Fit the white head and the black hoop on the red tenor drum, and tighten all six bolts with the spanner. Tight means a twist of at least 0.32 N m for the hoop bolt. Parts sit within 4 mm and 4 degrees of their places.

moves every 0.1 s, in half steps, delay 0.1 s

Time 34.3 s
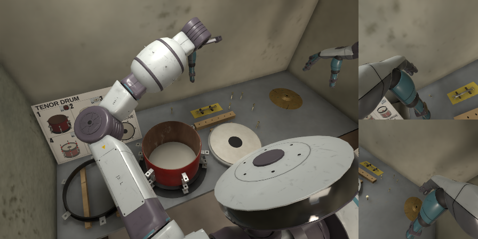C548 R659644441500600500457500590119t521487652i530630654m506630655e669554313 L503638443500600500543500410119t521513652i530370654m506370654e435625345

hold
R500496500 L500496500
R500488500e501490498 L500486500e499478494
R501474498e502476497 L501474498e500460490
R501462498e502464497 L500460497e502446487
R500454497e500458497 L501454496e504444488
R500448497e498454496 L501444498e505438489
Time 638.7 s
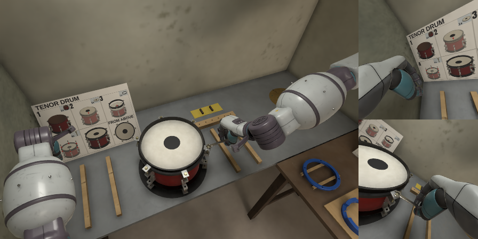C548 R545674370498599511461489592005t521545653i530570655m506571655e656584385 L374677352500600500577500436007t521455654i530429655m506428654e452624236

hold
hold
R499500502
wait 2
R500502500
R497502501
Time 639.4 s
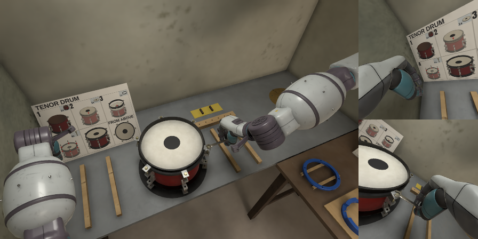C548 R544674370498599511461489592005t521545653i530570655m506571655e656584385 L374677352500600500577500436007t521455654i530429655m506428654e452624236

R497502501
hold
R500502500
R501502498
hold
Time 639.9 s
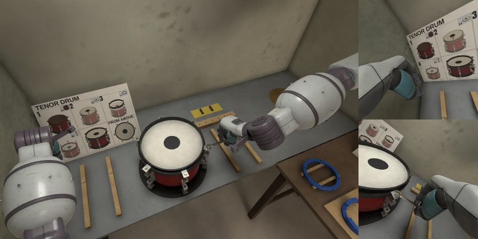C548 R544674370498599511461489592005t520545653i530570655m506571655e655585385 L374677352500600500577500436007t521455654i530429655m506428654e452624236

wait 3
R501500503
hold
R501502503e500494500
R502502501e497494501
hold
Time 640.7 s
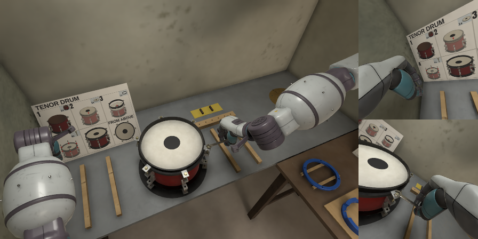C548 R544675370498599511461489592005t520545653i530570655m506571655e656585385 L374677352500600500577500436007t521455654i530429655m506428654e452624236

Rt502506498m500497498
hold
hold
hold
R500500500502500496500
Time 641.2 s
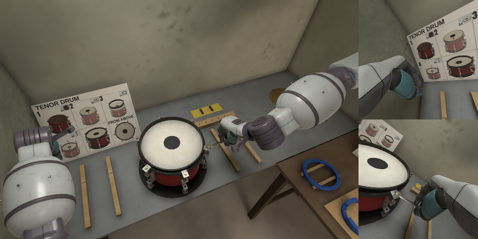C548 R545675370498599511461489592005t521544653i530569654m506570654e655584385 L374676352500600500577500436007t521455654i530429655m506428654e452624236

R498498499503502495500
R497496497503504493500
R498496495502504492500
R499496497501502494500
hold
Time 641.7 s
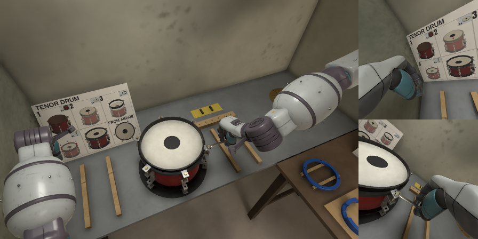C548 R545674370502599513463489592005t521544653i530569654m506570654e651584386 L374677352500600500577500436007t521455654i530429655m506428654e452625236

hold
hold
R502500492500512500500
R503500484499524502500
R503502479499528502500
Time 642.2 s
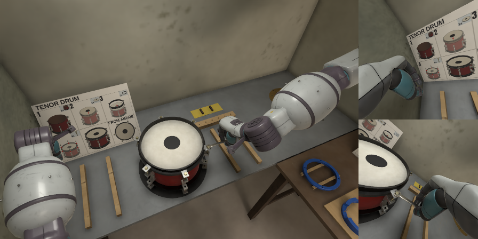C548 R545674369504599513466489593005t521544653i530569654m506570654e650584386 L374676352500600500577500436007t521455654i530429655m506428654e452624236

R503502479500528500500e454512505
R504500478501530498500e448508507
R502498477501530498500e447510504
R500500476501528498500e450516503
R499500478501528498500e453516502
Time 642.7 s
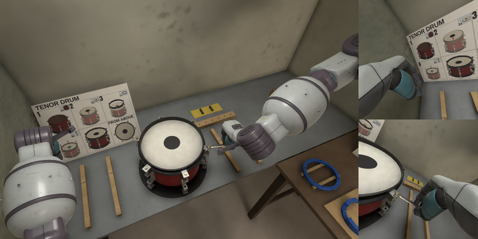C548 R546674364506599511491489599005t521545653i530570655m506571654e639587387 L374677352500600500577500436007t521455654i530429655m506428654e452624236

R499502478501528498500e451516501
R498500477501530498500e446502503
R496500476500530500500e440490501
R496500476501528498500t500505499e440482501
R494500480499522497500e450482499
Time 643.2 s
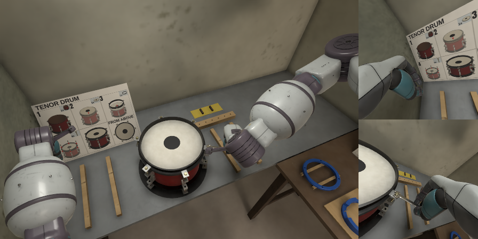C548 R546674360508599510517489598005t521546653i530570655m505572655e626589388 L374677352500600500577500436007t521455654i530429655m506428654e452624236

R496500485499514497500e463486498
R498500490500508500500e480492500
Ri500493497
hold
hold
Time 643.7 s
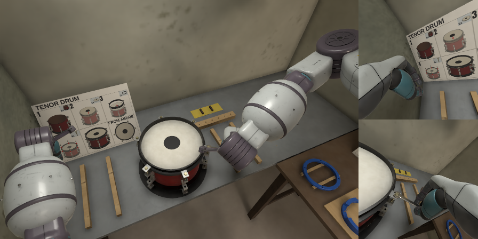C548 R546674357510599509528488595005t521546653i530571655m505573655e619586387 L374677352500600500577500436007t521455654i530429655m506428654e452624236

R497500492498502499500t501504499e489494499
R495500491498504499500m500494498e485488500
Re487490500
hold
hold
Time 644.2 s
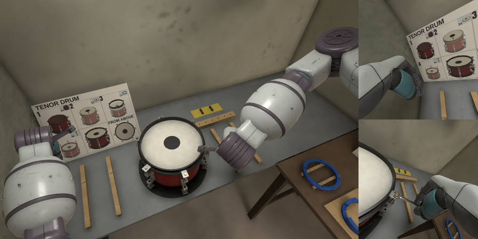C548 R546674357511599509530488595005t520546653i530571654m505573655e617584387 L374677352500600500577500436007t521455654i530429655m506428654e452624236

R498498495
hold
R500498500500492500500
R501500507500484500500
R503498512499476502500
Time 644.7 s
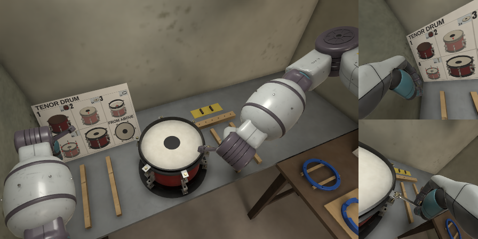C548 R546674357511599509530488595005t521546653i530571654m505573655e618584388 L374677352500600500577500436007t521455654i530429655m506428654e452625236

R503498517497472501500m501496498
R507498514t502506498
R509500509500494500500
R512500503
R513496501
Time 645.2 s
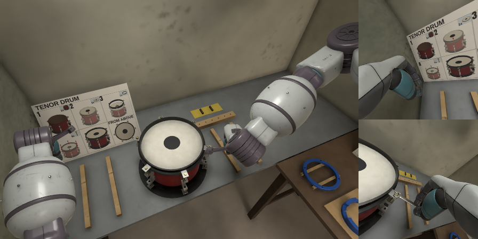C548 R547674360509599509512489599005t521544653i530569654m506570654e625581388 L374677352500600500577500436007t521455654i530429655m506428654e452624236

R515492500e518490499
R517490501e520488500
R513492501e515492500
Re506498501
hold
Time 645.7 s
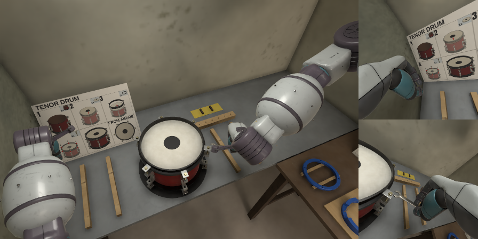C548 R551672361509599510512489599005t521544653i530569654m506570654e629579388 L374676352500600500577500436007t521455654i530429655m506428654e453624236

hold
hold
hold
R526498516497492501500
R550496539497484501500
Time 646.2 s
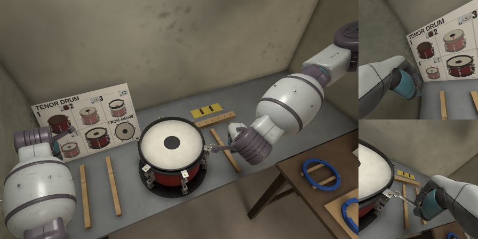C548 R551672361509599510512489599005t521544653i530569654m506570654e629579388 L374677352500600500577500436007t521455654i530429655m506428654e453624236

R559500563495480502500e629482487
R550506583495478502500e628484480
R527514599495476502500e610492476
R503520607496474500500e585500478
R487524613496476500500e564516481
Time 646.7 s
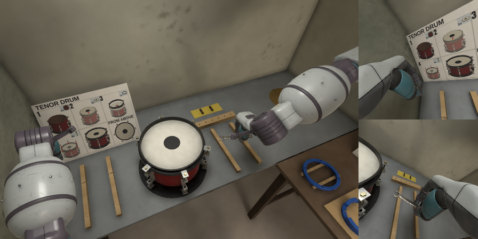C548 R562674378508599507495494600005t521544653i530569654m506570654e658576385 L375676352500600500577500436007t521455654i530429655m506428654e452625236

R484530614495478502500
R484532614496480503500
R478532613496480503500
R471534610496484503500e481504507 L500498500
R465538607499486502500e464504512
